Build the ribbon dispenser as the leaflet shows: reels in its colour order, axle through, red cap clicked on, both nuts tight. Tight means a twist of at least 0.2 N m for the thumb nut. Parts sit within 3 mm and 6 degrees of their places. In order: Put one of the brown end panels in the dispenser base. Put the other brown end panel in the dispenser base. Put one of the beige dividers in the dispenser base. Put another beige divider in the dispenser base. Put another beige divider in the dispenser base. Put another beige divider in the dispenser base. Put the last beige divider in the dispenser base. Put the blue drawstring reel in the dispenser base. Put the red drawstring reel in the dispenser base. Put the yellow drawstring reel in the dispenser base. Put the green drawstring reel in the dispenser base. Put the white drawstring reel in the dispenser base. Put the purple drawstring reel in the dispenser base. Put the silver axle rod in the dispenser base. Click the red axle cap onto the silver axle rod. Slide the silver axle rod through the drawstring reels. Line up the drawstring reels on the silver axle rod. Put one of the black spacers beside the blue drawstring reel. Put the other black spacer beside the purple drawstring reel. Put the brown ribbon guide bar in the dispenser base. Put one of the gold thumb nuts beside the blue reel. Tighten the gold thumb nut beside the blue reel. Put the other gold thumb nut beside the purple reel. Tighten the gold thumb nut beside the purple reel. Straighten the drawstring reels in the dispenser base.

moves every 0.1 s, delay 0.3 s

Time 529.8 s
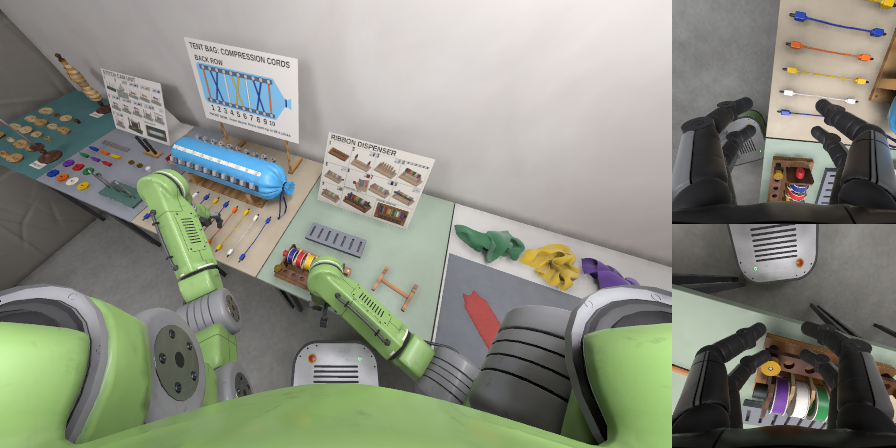C557 R497687296500600500400500509038t518473647i518527647m482527646r482476646e553623244 L397658344487599510528494596070t518543647i518457647m482457647r482543647e439619273 E500557

R514500503
R505500507
R499500507
R497499507
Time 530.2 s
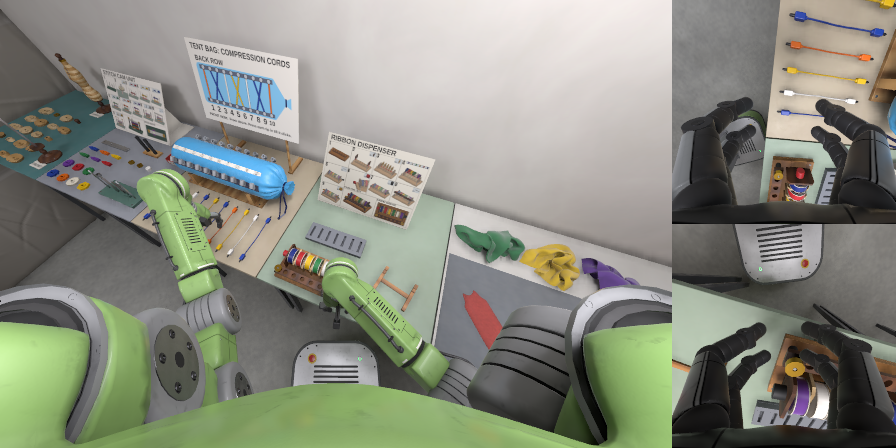C557 R506688296500600500400500509038t518473647i518527647m482527646r482474646e558622239 L397657344487599510528494596070t518543647i518457647m482457647r482543647e439619273 E500557

R497499508m500498500
R498499507
R500499507m500497500
R502498508m500496500
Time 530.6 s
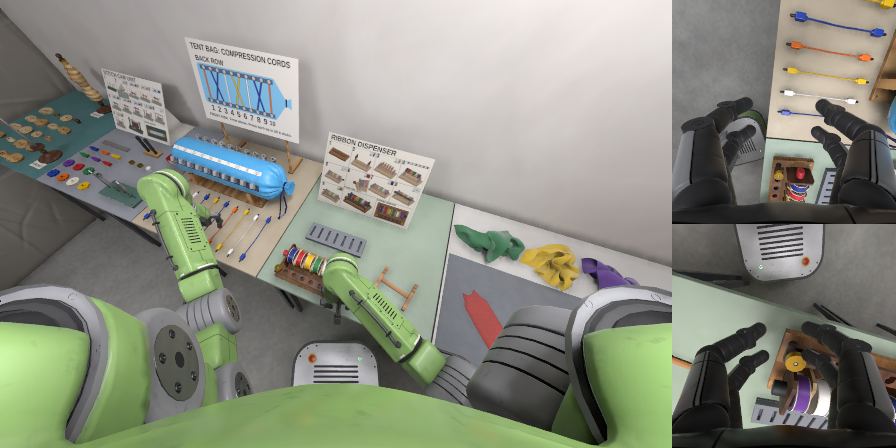C557 R505688299500600500400500508038t518473647i518527647m482529647r482473646e556623242 L398658344487599510528494596070t518543647i518457647m482457647r482543647e440619273 E500557

R504499508m500495499
R504499507m500494499
R502499508m500493499
R498500508m500493499
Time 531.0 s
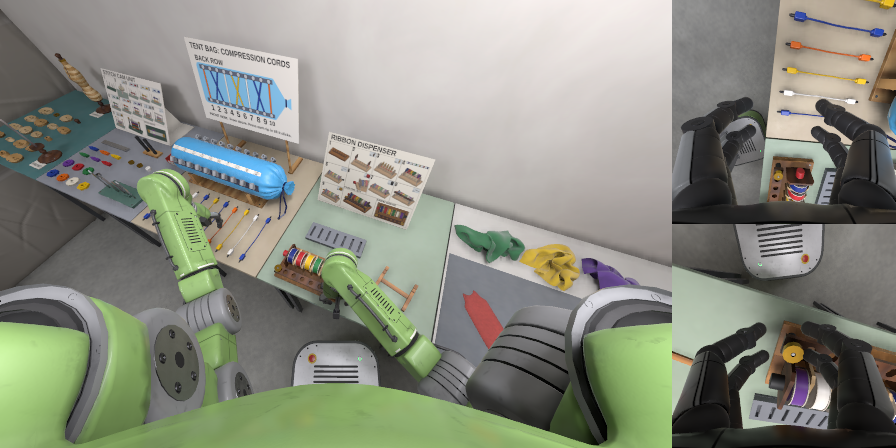C557 R505687302500600500400500508038t518473647i518527647m482531647r482473646e554623243 L397658344487599510528494596070t518543647i518457647m482457647r482543647e439619273 E500557

R488500505m500495499
R479500501m500501500
R483500496m500503500
R492500492
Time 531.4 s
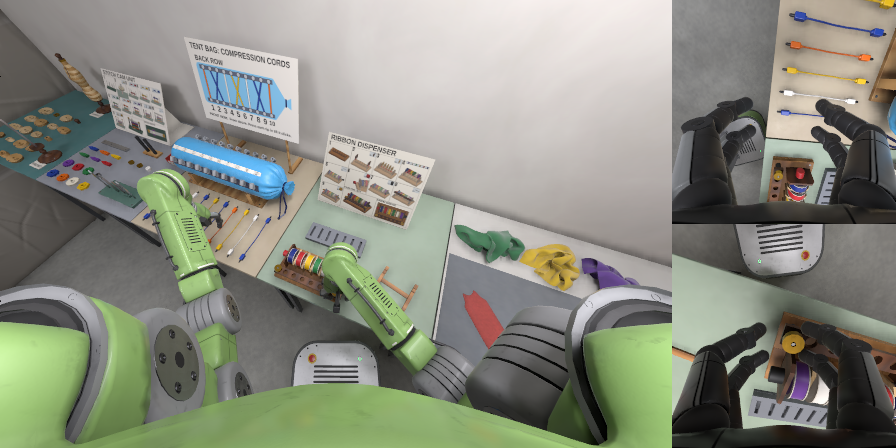C557 R504688305500600500400500509038t518473647i518527647m482524647r482473646e553623245 L397658344487599510528494596070t518543647i518457647m482457647r482543647e439619273 E500557

R499499491
R502499491
R502500491r500503500
R500500491r500504500
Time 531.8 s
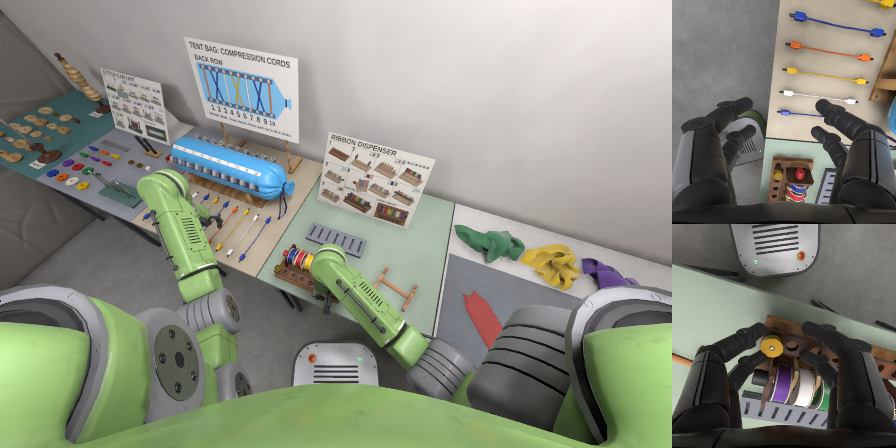C557 R499688303500600500400500509038t518473647i518527647m482527646r482470647e551623247 L398658344487599510528494596070t518543647i518457647m482457647r482543647e440619272 E500557

R498499492r500505500
R496499492r500506499
R494499492
R493499492r500508498
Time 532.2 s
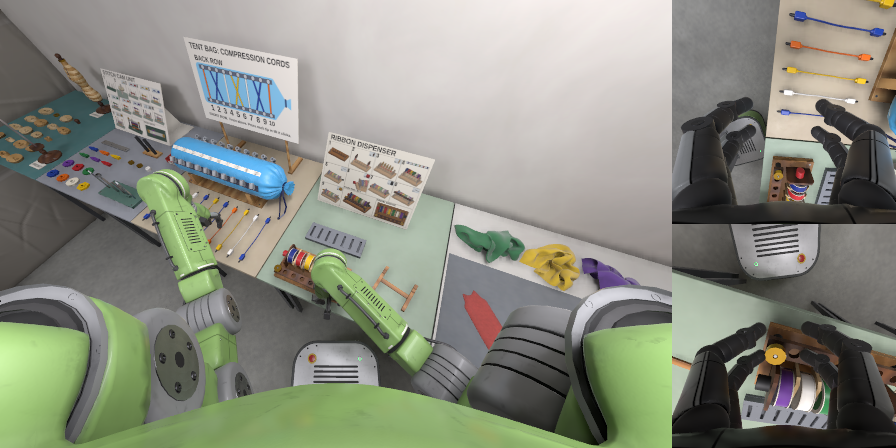C557 R498687301500600500400500509038t518473647i518527647m482527646r482469647e552623245 L397658344487599510528494596070t518543647i518457647m482457647r482543647e439619272 E500557

R495500491r500509498
R498500491r500510498
R508500493r500509498
R518501495r500504499
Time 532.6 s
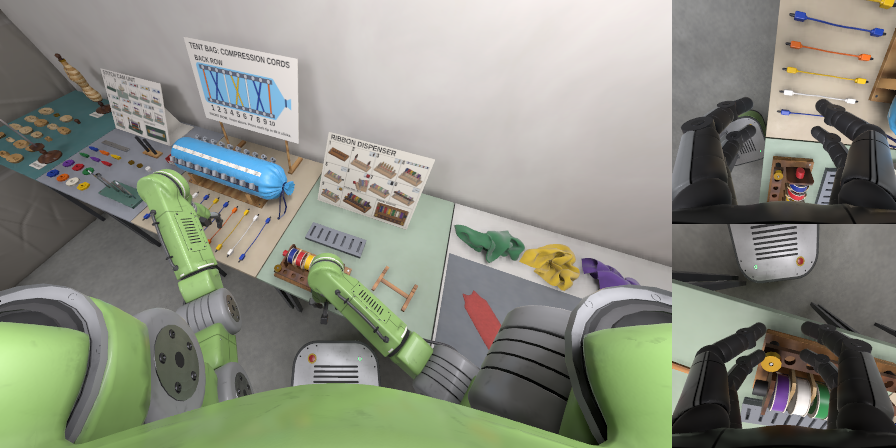C557 R496688297500600500400500509038t518473647i518527647m482527646r482470647e553622245 L397658344487599510528494596070t518543647i518457647m482457647r482543647e439619273 E500557

R523500497r500498501
R522499499r500495501
R515499503
R506500507
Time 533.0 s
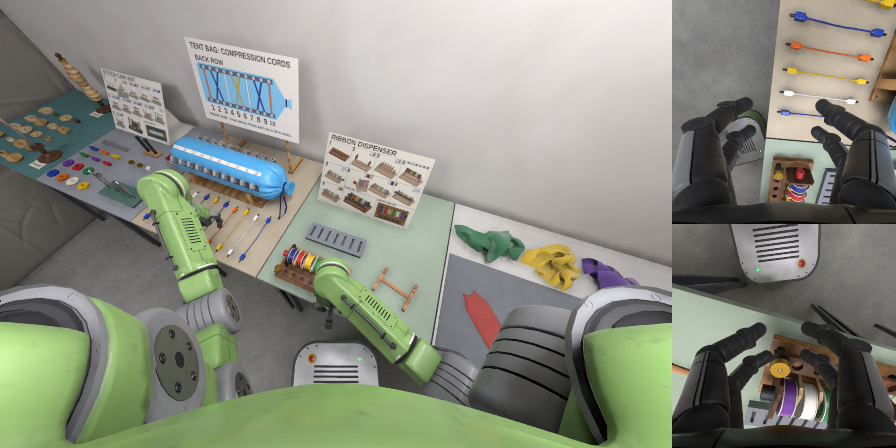C557 R502688295500600500400500509038t518473647i518527647m482527646r482478646e557622241 L398658344488599510528494596070t518543647i518457647m482457647r482543647e440619273 E500557

R499500508
R497499507
R498500507m500497500
R497499507
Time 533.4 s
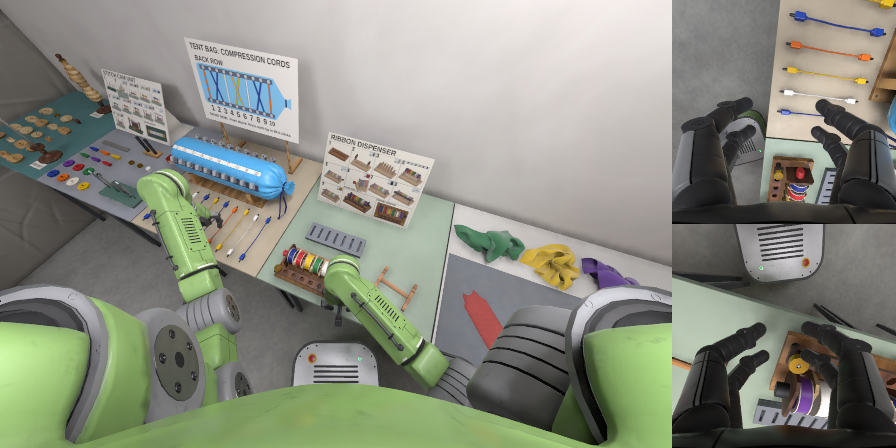C557 R505688298500600500400500508038t518473647i518527647m482529647r482473646e557622240 L397657344487599510528494596070t518543647i518457647m482457647r482543647e439619273 E500557

R494499507m500496500
R491500506
R493500503
Rm500500499
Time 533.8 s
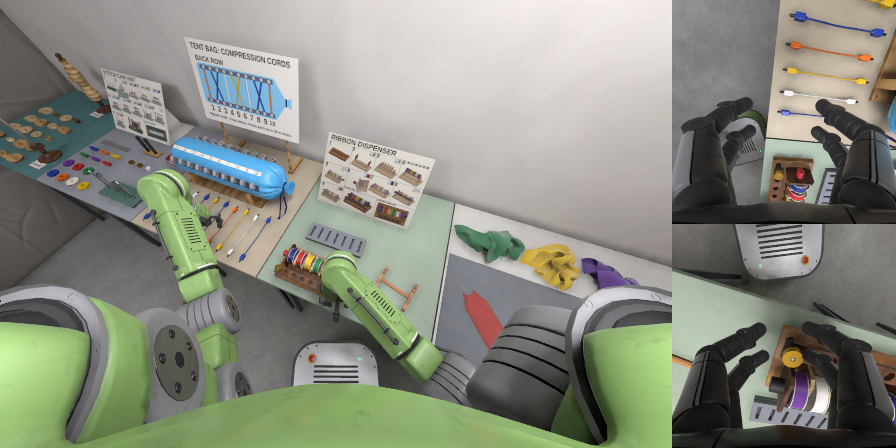C557 R504687300500600500400500509038t518473647i518527647m482528647r482473646e555622243 L397658344487599510528494596070t518543647i518457647m482457647r482543647e439619273 E500557

Rm500501500
Rm500501500
R502499499
R506499499
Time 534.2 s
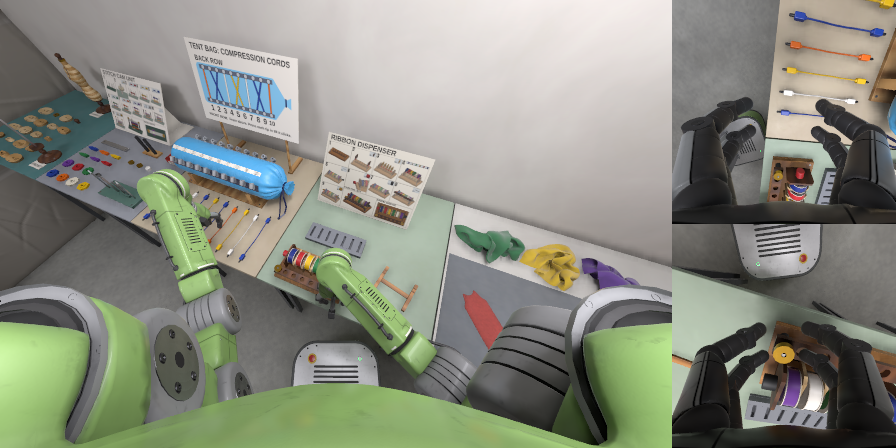C557 R502688301500600500400500509038t518473647i518527647m482526646r482473646e553623244 L397658344487599510528494596070t518543647i518457647m482457647r482543647e439619272 E500557

R510500499
R508500501
R505500503
R504500504
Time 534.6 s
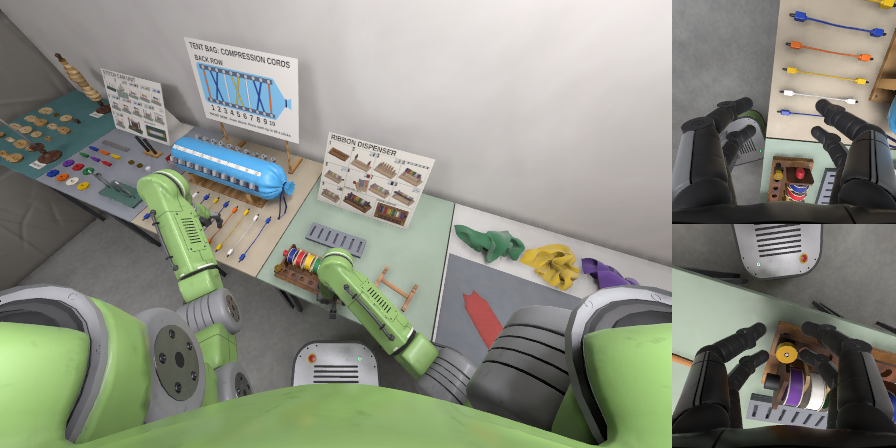C557 R504687301500600500400500509038t518473647i518527647m482527647r482473646e554622243 L397658344487599510528494596070t518543647i518457647m482457647r482543647e439619272 E500557

R504499504
R503500506m500497499
R499500508m500496499
R488500505
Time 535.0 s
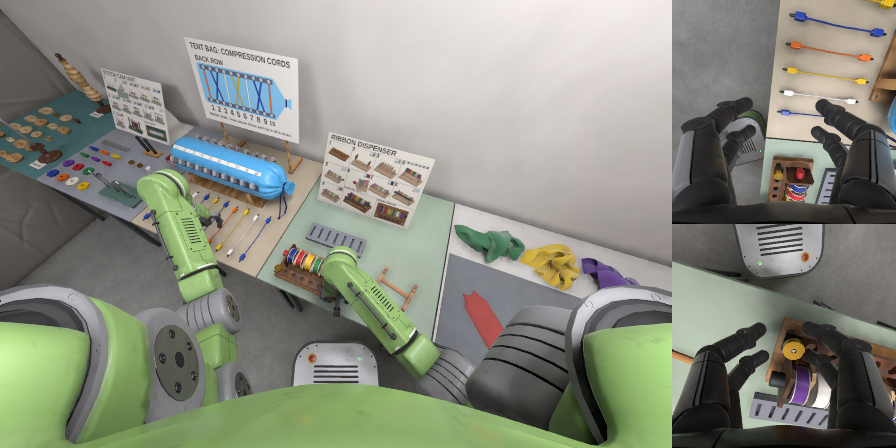C557 R505687303500600500400500509038t518473647i518527647m482530647r482473646e554623243 L397658344487599510528494596070t518543647i518457647m482457647r482543647e439619273 E500557

R478499502m500499500
R482499496
R492499492m500501500
R499500491
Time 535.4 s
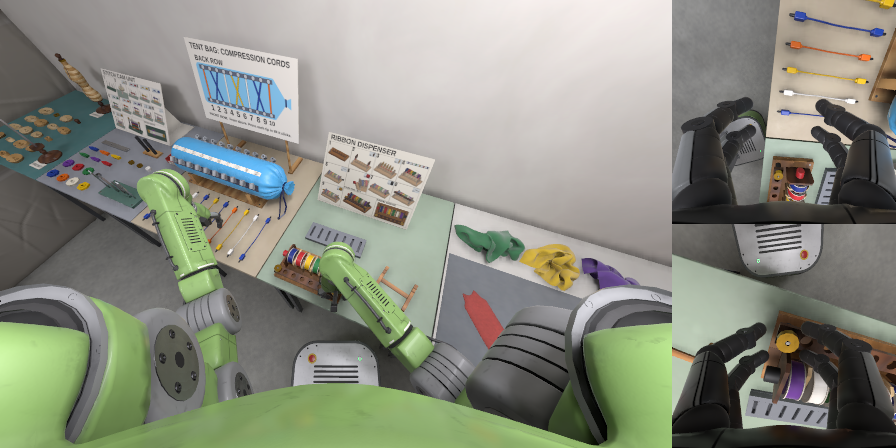C557 R502688306500600500400500509038t518473647i518527647m482526646r482473646e552623246 L397658344487599510528494596070t518543647i518457647m482457647r482543647e439619273 E500557

R501500491
R502499491r500503500
R501499491r500505500
R499500491
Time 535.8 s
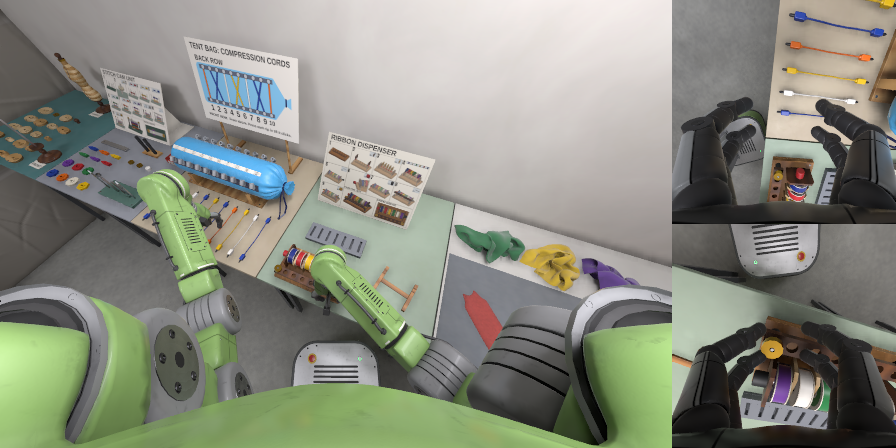C557 R498688303500600500400500509038t518473647i518527647m482527646r482470647e551623247 L397658344487599510528494596070t518543647i518457647m482457647r482543647e439619272 E500557

R497500491r500506499
R495500492r500507499
R494499492r500508498
R495499491r500509498
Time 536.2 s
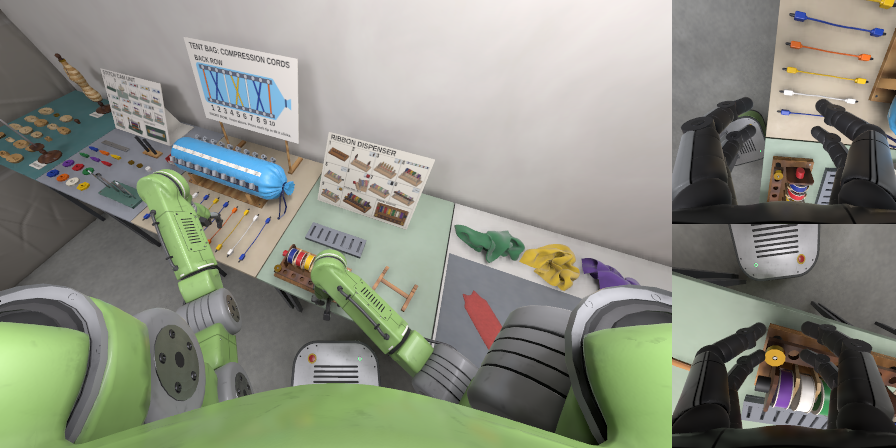C557 R498688300500600500400500509038t518473647i518527647m482527646r482469647e552622245 L397658344487599510528494596070t518543647i518457647m482457647r482543647e439619272 E500557

R498499491r500509498
R508499493r500509498
R518500495r500502500
R522500497r500497501
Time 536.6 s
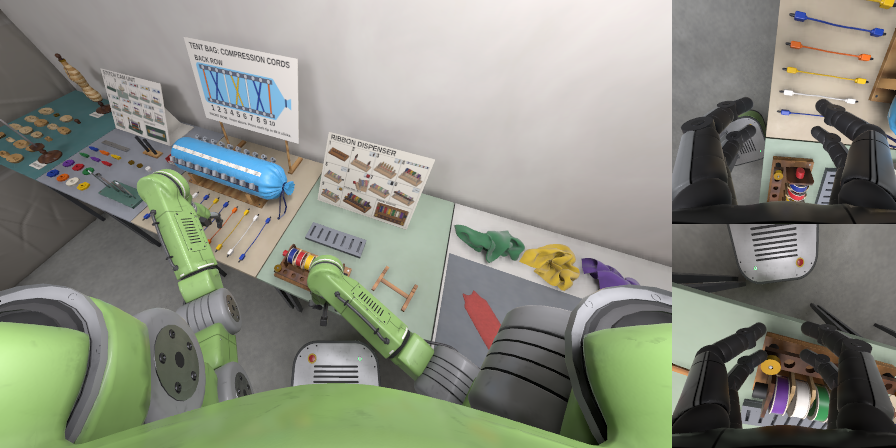C557 R496688296500600500400500509038t518473647i518527647m482527646r482475646e553622244 L397658344487599510528494596070t518543647i518457647m482457647r482543647e439619273 E500557

R522500498r500495501
R515500502
R506500507
R499500508
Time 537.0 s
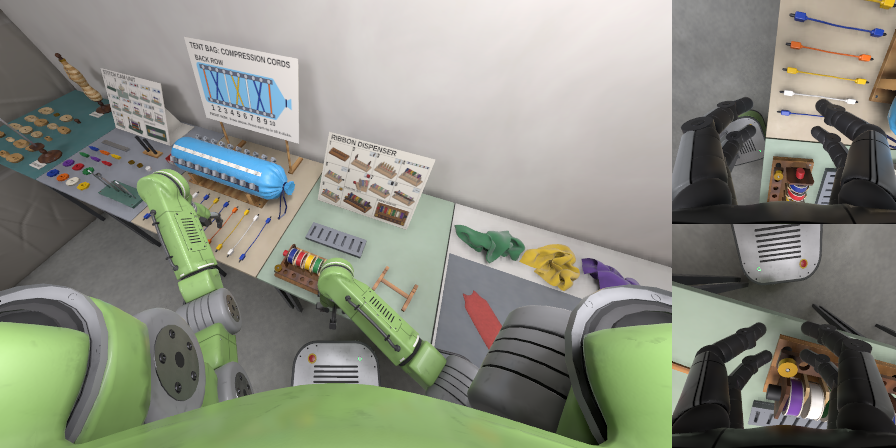C557 R505688295500600500400500509038t518473647i518527647m482527646r482475646e558621239 L397658344487599510528494596070t518543647i518457647m482457647r482543647e439619273 E500557

R496499507
R497499508m500498500
R498499508
R500499507m500497500
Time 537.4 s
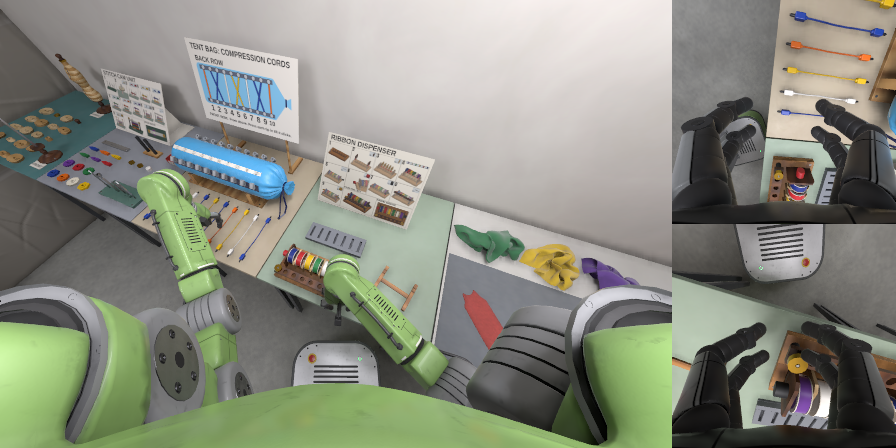C557 R505688298500600500400500508038t518473647i518527647m482529647r482473646e557622241 L398658344487599510528494596070t518543647i518457647m482457647r482543647e439619273 E500557

R502499507m500496500
R504499507
R505499507m500494499
R503500508
